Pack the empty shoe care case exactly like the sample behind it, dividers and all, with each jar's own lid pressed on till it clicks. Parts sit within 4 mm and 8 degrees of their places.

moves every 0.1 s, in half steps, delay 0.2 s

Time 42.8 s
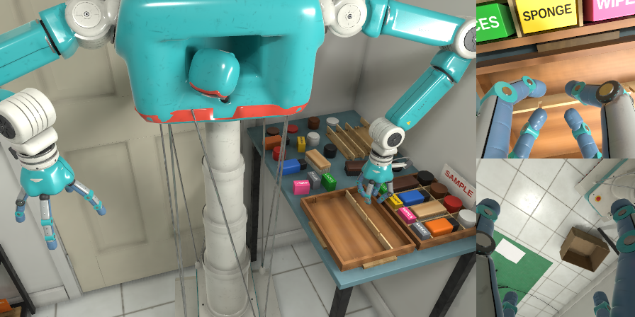C537 R413634377500600500599500512126t500427623i572500623m500572623r428500623e352590416 L595700465502600493575494434030t500522623i522500623m500478623r478500623e632587484

L542496626505552495500
L542496628505552493500
L543498626505552493500
L542498626505552495500
L542496626507552495500
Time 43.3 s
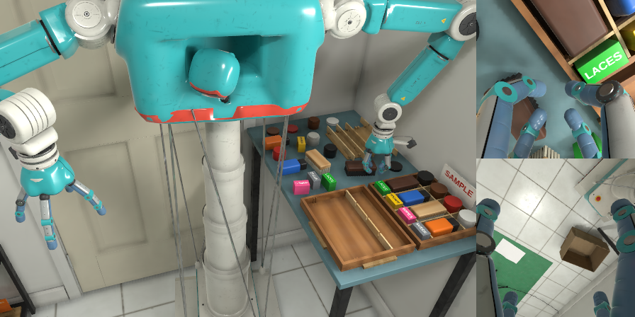C537 R413634377500600500599500512126t500427623i572500623m500572623r428500623e352590416 L607700499505600496535495406030t500522623i522500623m500478623r478500623e632580496

L541496624507552495500
L541498624507552495500
L542496626509552495500
L541496624509552495500
L541498618509548495500
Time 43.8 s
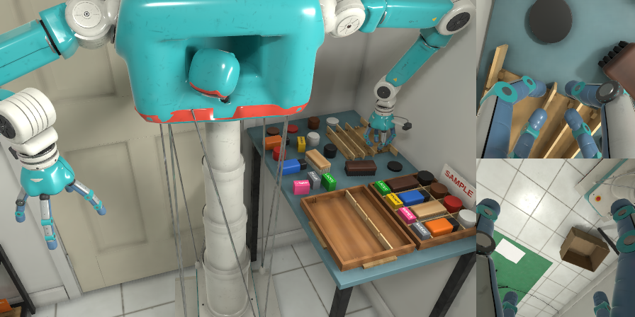C537 R413634377500600500599500512126t500427623i572500623m500572623r428500623e352590416 L619701533509600501487502401030t500522623i522500623m500478623r478500623e629581506

R500498500 L535500605507542495500
L528502579506532497500e483534526
L516502548506520497500
L509502521504510498500
hold
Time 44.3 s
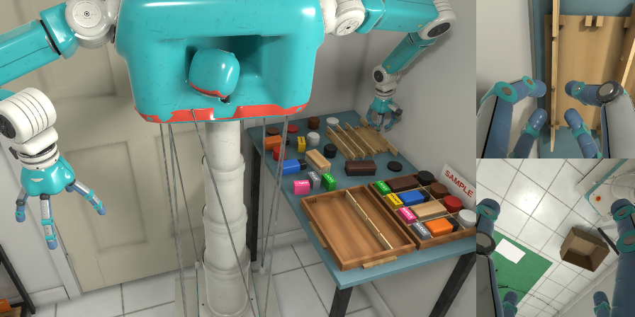C537 R413634378500600500599500512126t500427623i572500623m500572623r428500623e352590416 L628702556513599503455509411030t500522623i522500623m500478623r478500623e624588515

hold
hold
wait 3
L502496498
hold
L500498500
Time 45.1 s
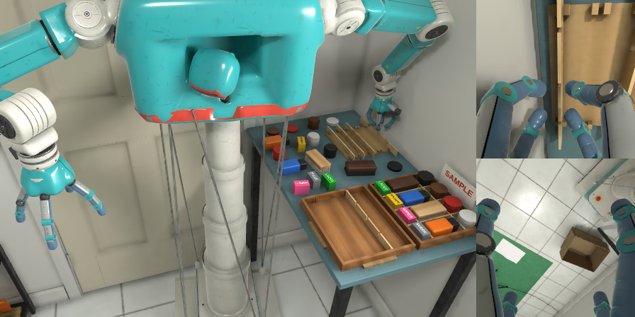C537 R413634377500600500599500512126t500427623i572500623m500572623r428500623e352590416 L628702557514599504453510412030t500522623i522500623m500478623r478500623e624588515

hold
hold
L500510500
L500528500500498500500
L500540500500496502500
L500540502
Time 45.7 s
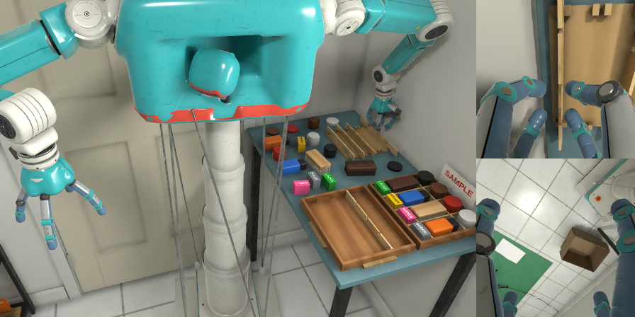C537 R413634377500600500599500512126t500427623i572500623m500572623r428500623e352590416 L628704557514599504454510412030t500522623i522500623m500478623r478500623e623591515

L500532500
L500520500
L502508500
hold
hold
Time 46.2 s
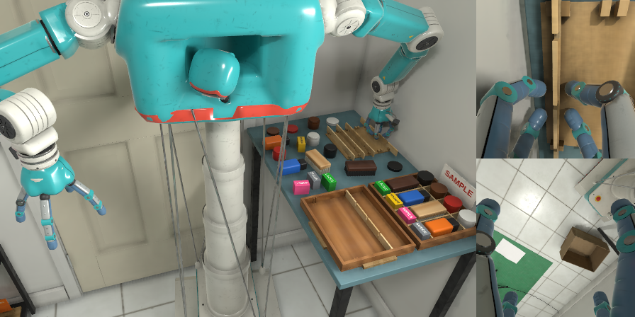C537 R413634377500600500599500512126t500427623i572500623m500572623r428500623e352590416 L628713557513599504455509411030t500522623i522500623m500478623r478500623e620598517

hold
hold
L500496502
hold
L500496502
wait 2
Lt500498500i498500500m500503500r503500500
Lt500495500i496500500m500505500r505500500
Li495500500m500505500r505500500
Lt500495500i495500500m500505500r505500500
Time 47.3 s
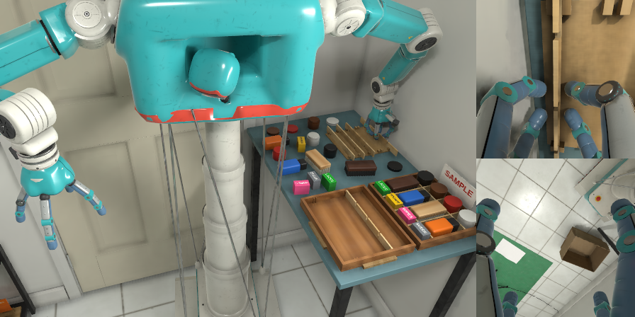C537 R413634377500600500599500512126t500427623i572500623m500572623r428500623e352590416 L628713557513599504455509411027t500520623i520500623m500480623r480500623e620598517

Lt500495500i495500500m500505500r505500500
Lt500495500i495500500m500505500r505500500
Lt500495500i495500500m500506500r506500500
Lt500495500i495500500m500506500r506500500
Lt500498500i495500500m500506500r506500500
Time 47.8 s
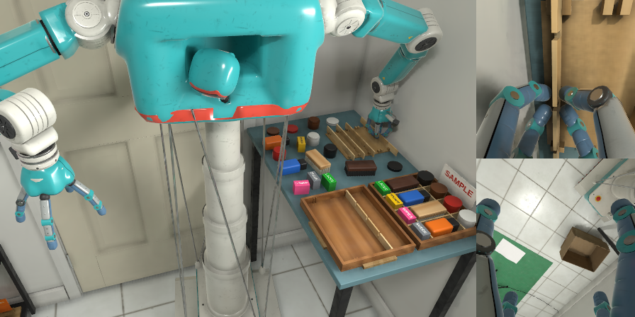C537 R413634377500600500599500512126t500427623i572500623m500572623r428500623e352590416 L628713557513599504455509411013t500513623i514500623m500487624r487500624e620598517

Lt500501500i495500500m500506500r502500500
Lt500498499i497500499m500504498r504500498
Lt500490495i489500493m500512492r513500492
Lt500484491i482500488m500520486r522500486
Lt500482489i478500484m500523483r526500482
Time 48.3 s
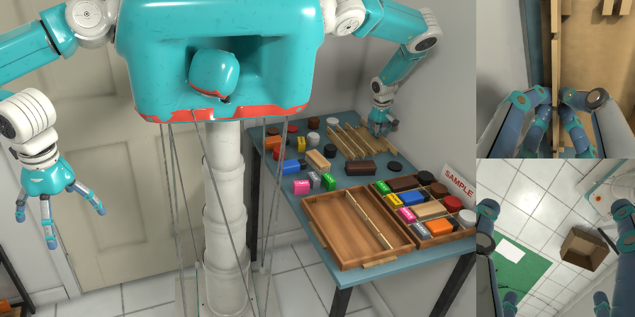C537 R413634377500600500599500512126t500427623i572500623m500572623r428500623e352590416 L628713557513599504455509411006t500511623i509500623m500491624r490500624e620598517

Lt500487493i484500490m500518489r520500488
Lt500487492i483500489m500519488r521500487
Lt500485491i481500488m500521486r523500485
Lt500484490i480500486m500522484r524500483
Lm500522485
hold
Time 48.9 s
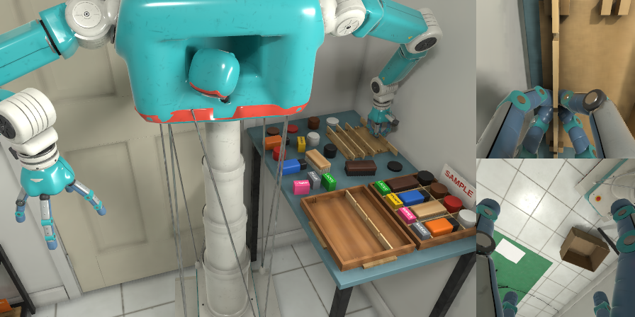C537 R413634377500600500599500512126t500427623i572500623m500572623r428500623e352590416 L628713557513599504455509411003t500509622i508500622m500492622r491500623e620598517

hold
L502484502
L502470500
L499446494
L490430481498500500500t500487492i484501490m499518488r521501486
L474436455t500489494i487501493m499515491r517501490
L459458426498500502500i487501493m499515491r517501490
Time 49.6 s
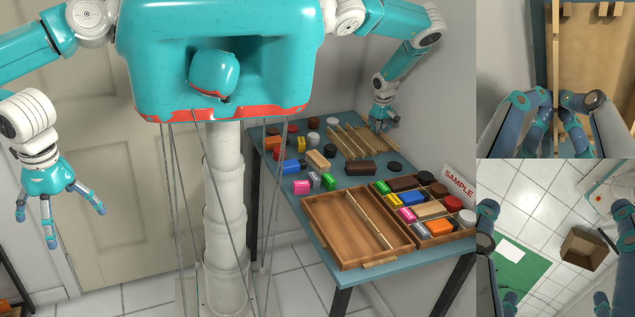C537 R413634378500600500599500512126t500427623i572500623m500572623r428500623e352590416 L628705556513599504455510411003t500509622i508500622m500492622r491500623e624589515

L446480400498500504500i487501492m499515491r517501489
L438492385498500504500i486501492m499515491r518501489
L435498377498500504500i486501492m499515491r518501489
L435498377498500504500i487501492m499515491r518501489
L433498379498502504500i487501492m499515491r518501489
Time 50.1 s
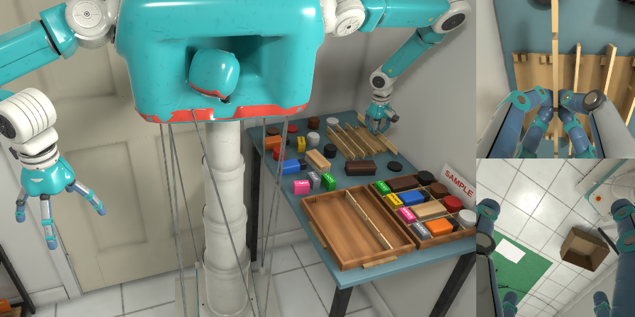C537 R413634377500600500599500512126t500427623i572500623m500572623r428500623e352590416 L615697533511599503455508411003t500509623i508500622m500492623r491500623e630579504

L435496379498502504500i487501492m499515491r517501489e511512454
L435498379499500506500i487501492m499515491r517501489e508522451
L435498379i487501492m498515491r517501489
L435498379498500504500i487501492m498515491r517501489
L433498379498500504500i487501492m498515491r517501489
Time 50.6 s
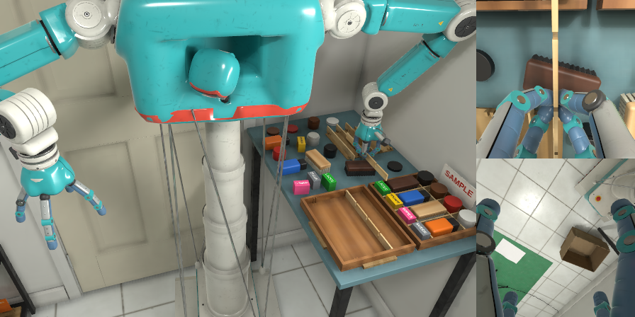C537 R413634377500600500599500512126t500427623i572500623m500572623r428500623e352590416 L597697500507600502454505411003t500509623i508500622m500492623r491500623e632584492

L433498379498500504500i487501492m498515491r517501489
L435498379498500504500i487501492m498515491r517501489
L435498379498500504500i487502492m498515491r517502489
L435498379i487502492m498515491r517502489
L438500387500500504500t499489493i487502492m498515491r517502489
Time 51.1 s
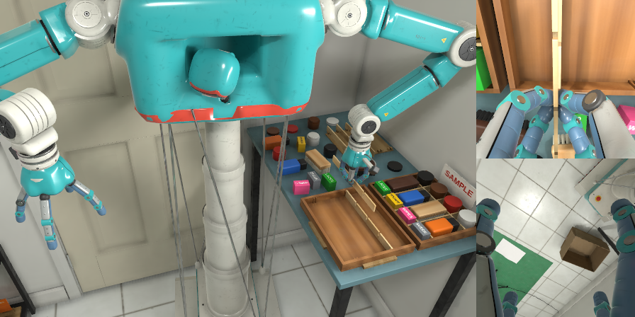C537 R413634377500600500599500512126t500427623i572500623m500572623r428500623e352590416 L580697471503600502453503412003t500509623i508500622m500492623r491500623e631594479

L443504398i487502492m498515491r517502489
L461516426498500502500i487502492m498515491r517502489
L477526457i487502492m498515491r517502489
L490524481i487502492m498515491r517502489
L498514496i487502492m498515491r517502489
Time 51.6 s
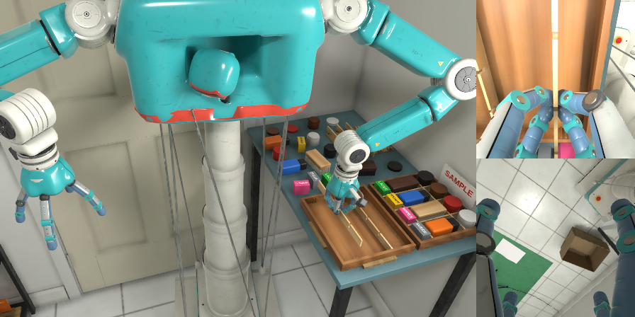C537 R413634377500600500599500512126t500427623i572500623m500572623r428500623e352590416 L564700442500600501453501412003t500509622i508500622m500492623r491500623e622609458

L500506502i487502492m498515491r517502489
Li487502492m498515491r517502489
Li487502492m498515491r517502489
Li487502492m498515491r517502489
Li487502492m498515491r517502489
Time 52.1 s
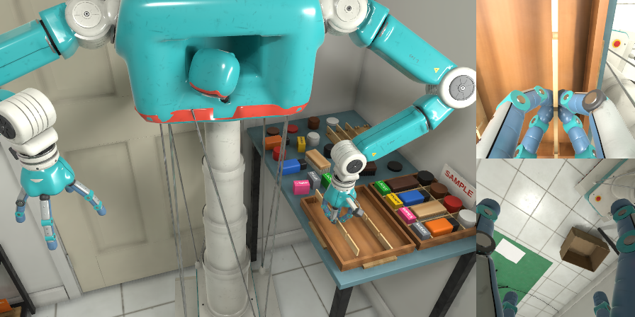C537 R413634377500600500599500512126t500427623i572500623m500572623r428500623e352590416 L563703440500600501453501412003t500509622i508500622m500492623r491500623e621610457

Li487502492m498515491r517502489
Li487502492m498515491r517502489
L500502502502500502500i487502492m498515491r517502489
L498506502504500502500i487502492m498515491r517502489
L498506500i487502492m498515491r517502489
L498504500502500500500t499488493i487502492m498515491r517502489
L500502502t499488493i487502492m498515491r517502489
L502500502t499488493i487502492m498515491r517502489
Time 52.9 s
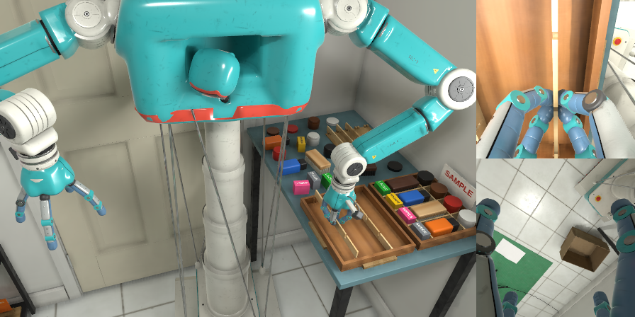C537 R413634377500600500599500512126t500427623i572500623m500572623r428500623e352590416 L563705440500600503453503412003t500509622i508500622m500492623r491500623e621611457

L502500500t499488493i487502492m498515491r517502489
L500500498t499488493i487502492m498515491r517502489
Lt499488493i487502493m498515491r517502489
L500500498t499488493i487502493m498515491r517502489
L502502500t499488493i487502493m498515491r517502489
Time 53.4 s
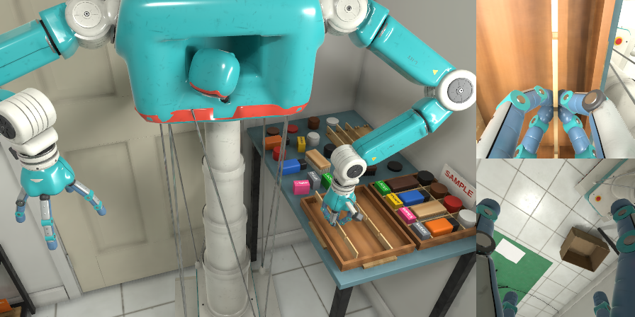C537 R413634377500600500599500512126t500427623i572500623m500572623r428500623e352590416 L563706440500600503453503412003t500508622i508500622m500492623r491500623e620611456

L500502500t499488493i487502492m498515491r518502489
L500502502t499488493i487502492m498515491r518502489
L500500502500502500500t499488493i487502492m498515491r518502489
L500500500500500500500t499488493i487502492m498515491r518502489
Lt499488493i487502492m498515491r518502489
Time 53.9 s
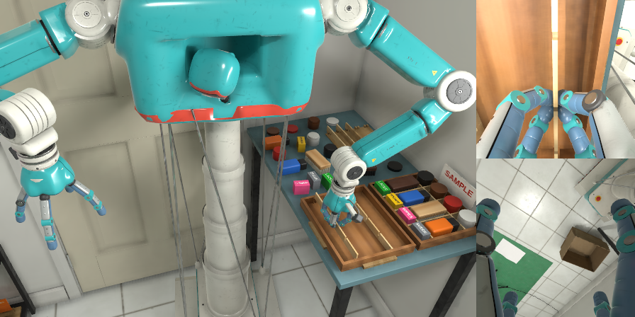C537 R413634377500600500599500512126t500427623i572500623m500572623r428500623e352590416 L563707440500600503453503412003t500508622i508500622m500492623r491500623e620612456

L498502502t499488493i487502493m498515491r518502489
L500504502t499488493i487502493m498515491r518502489
L500506502498500500500t499488493i487502493m498515491r518502489
L500506502i487502492m498515491r518502489
L498508502498500498500i487502492m498515491r518502489
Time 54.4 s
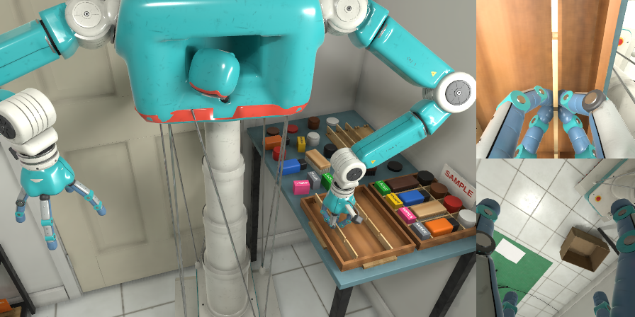C537 R413634377500600500599500512126t500427623i572500623m500572623r428500623e352590416 L563708440500600503453502412003t500508622i508500622m500492623r491500623e620613457

L500508502498500498500i487502492m498515491r518502489
L500508502498500498500t499488493i487502493m498515492r518502489
L500508502498500500500t499488493i487502493m497515492r518502489
L500508502i487502492m497515491r518502489
L500506502t499487492i486502491m497516490r519502488
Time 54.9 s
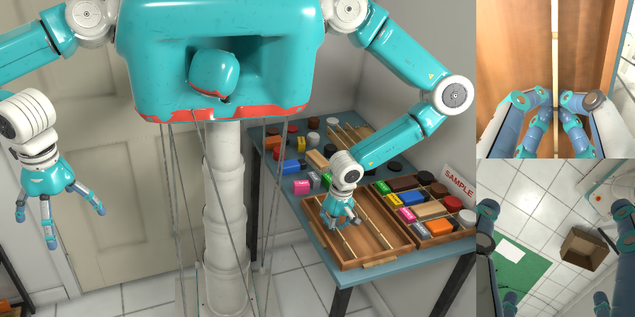C537 R413634377500600500599500512126t500427623i572500623m500572623r428500623e352590416 L563711440500600501453501412003t500508622i508500622m500492623r492500623e619615457

L500498500t499486491i484502489m497518488r520502486
Lt499486491i484502490m497518488r520502486
Lt499486491i484502490m497518488r521502486
L500498502t499486491i484502490m497518488r520502487
Lt499486491i484502490m497518488r520502487
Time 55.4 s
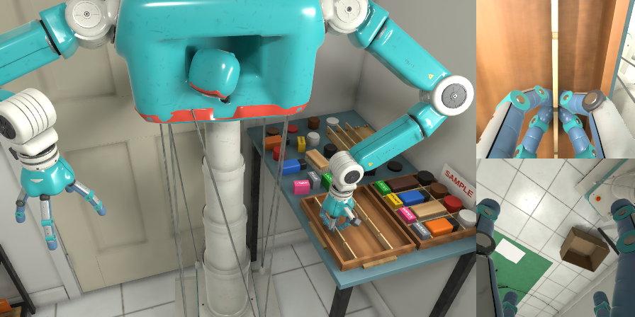C537 R413634377500600500599500512126t500427623i572500623m500572623r428500623e352590416 L563711440500600501453501412003t500508622i508500622m500492623r492500623e619615457

Lt499486491i484502490m497518488r520502487
Lt500493496i492501496m499510495r511501494
L500496502t500500501i499500500m500501500r501500500
Lt500502500i502500500m500499500r499500500
Lt500503500i503500500m500497500r497500500
L500496500t500503499i504500499m500496499r497500499
Lt500508500i508500500m500491500r491500500
L500486500t500512500i513500501m500487500r488500500
L500472502t500509500i509500501m500490500r490500500
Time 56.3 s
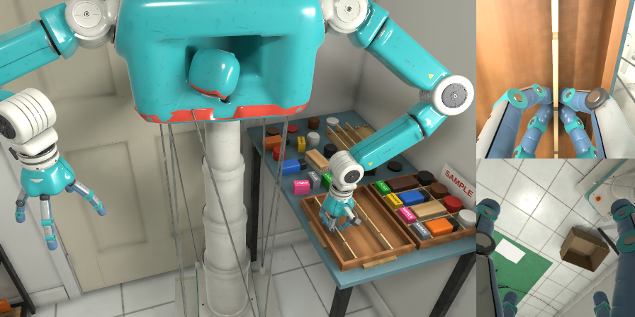C537 R413634377500600500599500512126t500427623i572500623m500572623r428500623e352590416 L563711440500600501453501412011t500512623i512500622m500488623r488500623e619615457

L500466504t500504500m500494500r495500500
L501470508500496500500m500498500
L505472528500488500500
L515470557500476500500
L521474588500464500500
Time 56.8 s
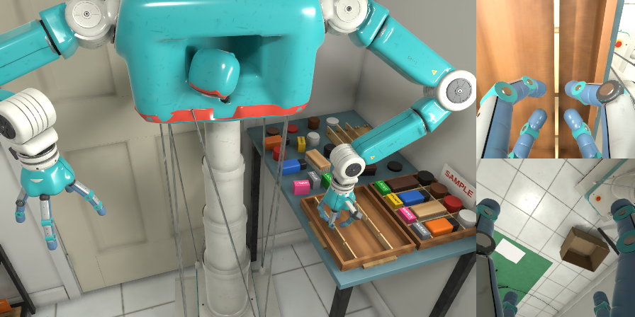C537 R413634377500600500599500512126t500427623i572500623m500572623r428500623e352590416 L563705441500600501455501411030t500522623i522500623m500478623r478500623e622611459

L528484613500454500500
L530492627500446500500
L530496629500444500500
L532496629500446498500
L532496631500446498500
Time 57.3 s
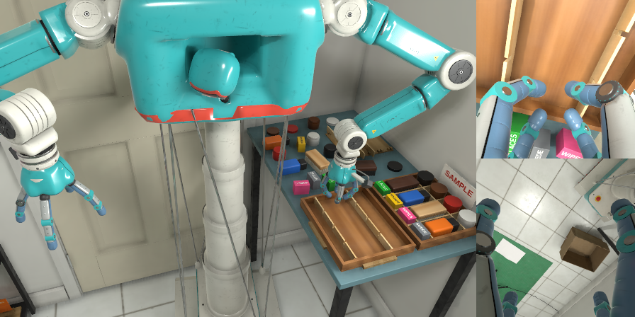C537 R413634377500600500599500512126t500427623i572500623m500572623r428500623e352590416 L570701469500600501493501400030t500521623i522500623m500478623r478500623e627604484

L532496631500444500500
L532496631500444500500
L532496631500446500500
L530496631498446500500
L532496631500444500500
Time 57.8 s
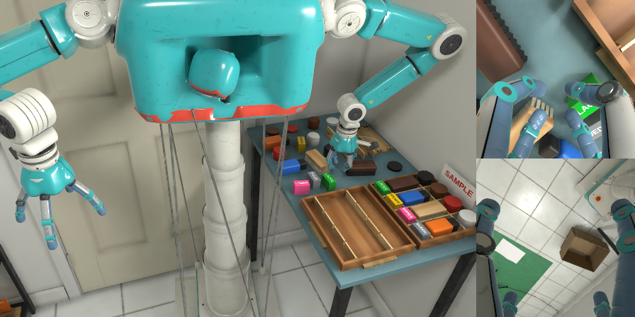C537 R413634377500600500599500512126t500427623i572500623m500572623r428500623e352590416 L579701504500600501543501410030t500521623i522500623m500478623r478500623e627592506

L530496631500444500500
L529496623500448500500
L525496606500454500500
R500498500 L518496578500466500500
L512496545500480500500
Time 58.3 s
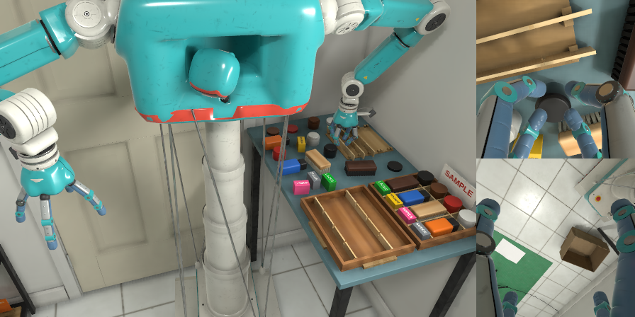C537 R413634377500600500599500512126t500427623i572500623m500572623r428500623e352590416 L588701537500600500581500441030t500521623i522500623m500478623r478500623e620584525

L504496520
L503498506500496498500e502502498
hold
L500496498500500500500
L500496500
